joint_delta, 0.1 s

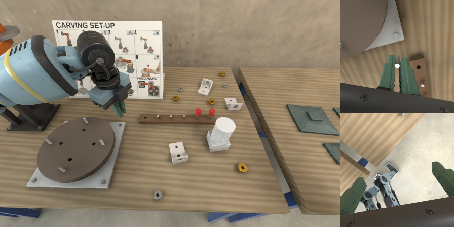R joints 133 111 -76 133 -75 111 -120, 252 -482 204, -1 0 -100, -58 -82 0, 110. L joints 111 35 -77 98 -97 97 -58, 533 165 95, 1 -1 -100, 87 -50 1, 9. Torso joints 355. Base. Head 0 50. Camera 209 0 471, 64 0 -77, 0 -100 0

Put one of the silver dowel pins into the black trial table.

R500500500500500500500500 L489585512574514505489491 B500500500 E501500
